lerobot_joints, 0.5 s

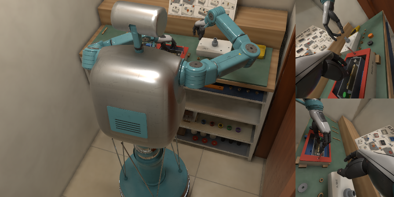R joints 85 44 -66 94 81 -67 -1, 578 -165 967, 0 0 -100, 67 74 0, 22, tips 23 42 124, 21 97 125, 4 61 125. L joints 64 29 -64 111 38 -62 28, 525 13 886, 18 -11 -98, -69 69 -21, 13, tips 17 -47 122, 21 -83 126, 4 -68 125. Torso joints 249. Base. Camera -765 -413 1984, 60 29 -74, 32 -94 -10
{"right_j1.pos": 85.4, "right_j2.pos": 44.0, "right_j3.pos": -65.9, "right_j4.pos": 94.4, "right_j5.pos": 80.7, "right_j6.pos": -67.3, "right_j7.pos": -1.0, "right_grip.pos": 23, "right_thumb_x.pos": 23.4, "right_thumb_y.pos": 42.4, "right_thumb_z.pos": 124.2, "right_index_x.pos": 21.2, "right_index_y.pos": 97.3, "right_index_z.pos": 125.1, "right_middle_x.pos": 4.2, "right_middle_y.pos": 60.8, "right_middle_z.pos": 125.2, "left_j1.pos": 64.1, "left_j2.pos": 29.3, "left_j3.pos": -64.5, "left_j4.pos": 110.9, "left_j5.pos": 37.9, "left_j6.pos": -62.4, "left_j7.pos": 28.1, "left_grip.pos": 14, "left_thumb_x.pos": 17.3, "left_thumb_y.pos": -47.1, "left_thumb_z.pos": 121.9, "left_index_x.pos": 21.2, "left_index_y.pos": -82.9, "left_index_z.pos": 125.7, "left_middle_x.pos": 4.0, "left_middle_y.pos": -67.6, "left_middle_z.pos": 125.0, "t1.pos": 249.1, "forward.pos": 0.0, "left.pos": 0.0, "turn_left.pos": 0.0}

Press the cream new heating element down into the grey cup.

{"right_j1.pos": 85.4, "right_j2.pos": 44.0, "right_j3.pos": -65.9, "right_j4.pos": 94.4, "right_j5.pos": 80.7, "right_j6.pos": -67.3, "right_j7.pos": -1.0, "right_grip.pos": 22, "right_thumb_x.pos": 23.1, "right_thumb_y.pos": 42.6, "right_thumb_z.pos": 123.6, "right_index_x.pos": 21.2, "right_index_y.pos": 97.1, "right_index_z.pos": 125.1, "right_middle_x.pos": 4.9, "right_middle_y.pos": 61.0, "right_middle_z.pos": 125.2, "left_j1.pos": 64.1, "left_j2.pos": 29.2, "left_j3.pos": -64.5, "left_j4.pos": 110.9, "left_j5.pos": 37.8, "left_j6.pos": -62.5, "left_j7.pos": 28.1, "left_grip.pos": 31, "left_thumb_x.pos": 57.4, "left_thumb_y.pos": -103.9, "left_thumb_z.pos": 72.9, "left_index_x.pos": 25.9, "left_index_y.pos": -138.8, "left_index_z.pos": 101.8, "left_middle_x.pos": 4.8, "left_middle_y.pos": -151.1, "left_middle_z.pos": 104.1, "t1.pos": 249.1, "forward.pos": 0.0, "left.pos": 0.0, "turn_left.pos": 0.0}
